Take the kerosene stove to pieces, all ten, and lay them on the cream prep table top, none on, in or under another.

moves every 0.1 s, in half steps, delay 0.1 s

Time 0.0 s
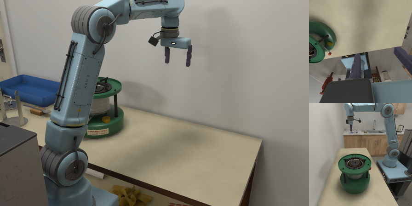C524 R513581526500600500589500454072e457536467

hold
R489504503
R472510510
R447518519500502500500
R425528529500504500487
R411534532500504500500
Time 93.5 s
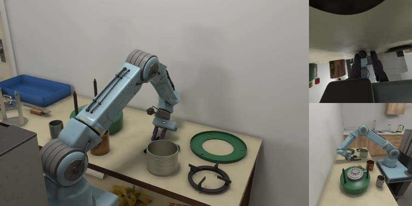C524 R500666528467570437589500454022e489577505

R476444505506520497500
R457440512511540494500
R441432517514560488500
R432430521515576484500
R425432526516586479500
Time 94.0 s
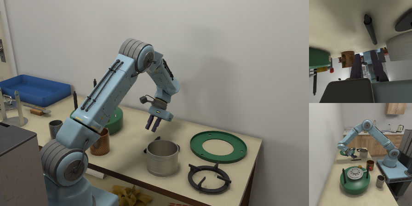C524 R490650531454578457567499426022e480559493

R425436526513590477504
R428440526507590474500
R435446524505586474500
R442456522500580476500
R450464516498570479500
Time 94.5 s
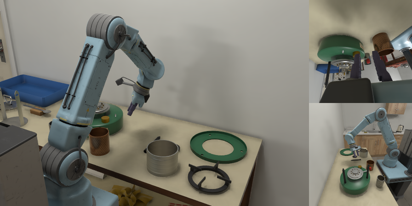C524 R471634538459591503492500400026e456540477

R454468515495564482500
R454470512494560483500
R455472511491558486503
R457474509491556486503
R455474508490556488496
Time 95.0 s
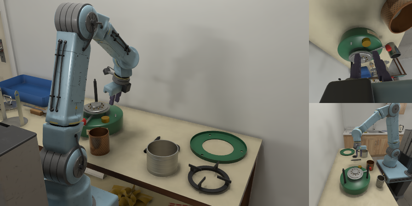C524 R458626541480597515438500421029e441534468

R452474505488556489500
R452474505487556491500
R444474505485558492500
R437474510484560494500
R428472513483562495500
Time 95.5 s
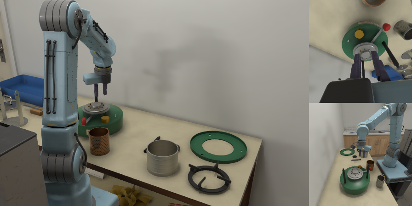C524 R446619542495599511409500458024e435533465

R417476516486560498500
R410482515490554499500
R420490514494534500500
R440498513
R468502509
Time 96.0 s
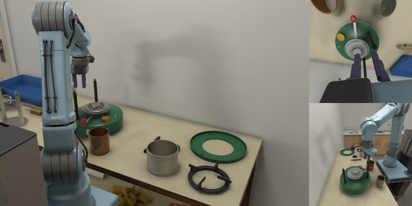C524 R422614547500600500400500506024e428534471

R486502503
hold
hold
hold
R500514500
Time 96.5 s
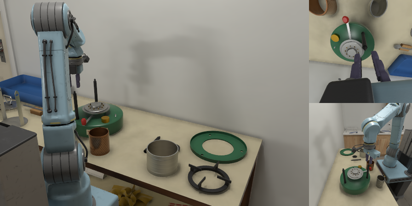C524 R419614547500600500400500506024e427535471

R499530499
R499546499
R500554497
R501548499
R500534500500500500493
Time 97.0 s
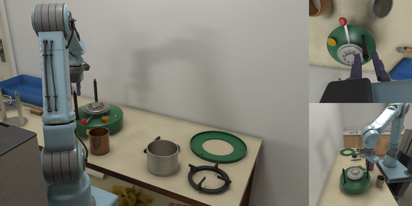C524 R419626547500600500400500506024e426536475

R494522500
R492512500
R494506500
hold
hold
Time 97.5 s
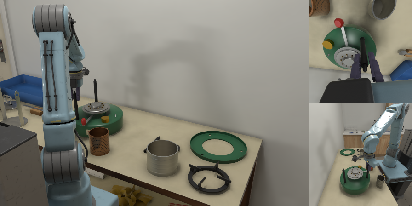C524 R418629547500600500400500506017e425537477

R500500500500500500483
hold
hold
hold
hold
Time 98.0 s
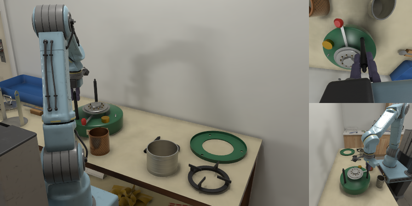C524 R418629547500600500400500506013e425537477

hold
hold
hold
R501500501500464500500
R500500503500428500500
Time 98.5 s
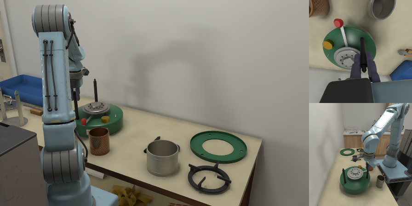C524 R418629547500600500400500503012e425537477

R499500504500408500500
R499500504500398500500
R497500503500394500500
R496500504500394500500
R496500502500394500500
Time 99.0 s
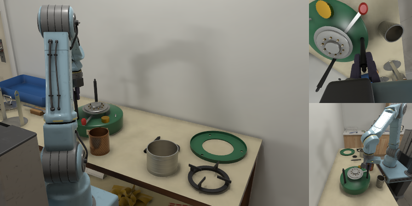C524 R417629549500600500436500423012e428537478

R494500500500392500500
R494498500500394500500
R496498499500394500500
R496498496500394500500
R496498496500392500500
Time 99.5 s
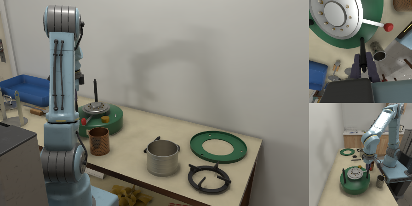C524 R416629549500600500531500405012e432538480

R496498496500394500500
R497498494500392500500
R497498494500392500500
R498498493500394500500
R500498494500394500500e524502500
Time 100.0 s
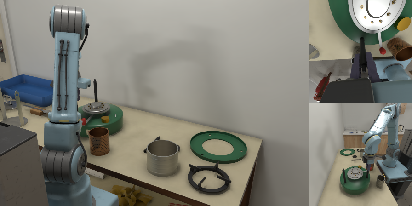C524 R415629548500600500597500476012e436538480

R501498493500394500500
R503498494500394500500
R503498494500394500500
R505498494500394500500
R505498494500392500500
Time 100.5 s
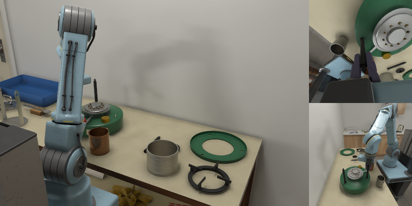C524 R415629547500600500572500569012e442538480

R506498497500394500500
R507500498500394500500
R507500498500394500500
R507500501500394500500
R507500501500392500500e536512511
